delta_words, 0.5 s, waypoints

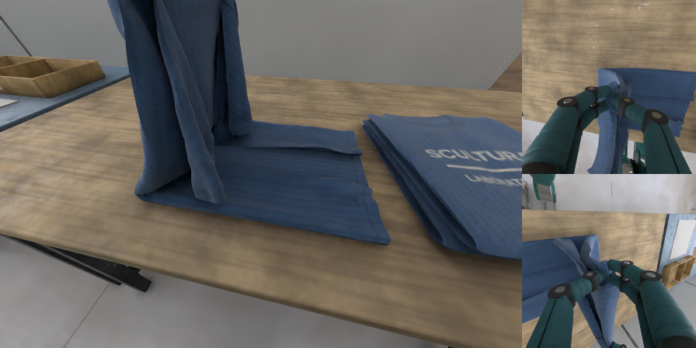R -101 -24 177, -49 87 11, -85 -50 17, 0, tips 0 -11 144, 12 5 146, -12 4 146. L -60 -25 384, -16 98 13, 97 18 -19, 0, tips 0 10 144, 12 -5 147, -12 -4 146. Base. Head 22 45. Camera 226, 0 71 71, 100 0 0

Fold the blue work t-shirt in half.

R right 61 down 62 near 12 tipaway 0t500518491i500484492m500484492 L right 61 down 63 near 13 tipnear 2 tipleft 1t500481490i500517491m500516491 B500500500
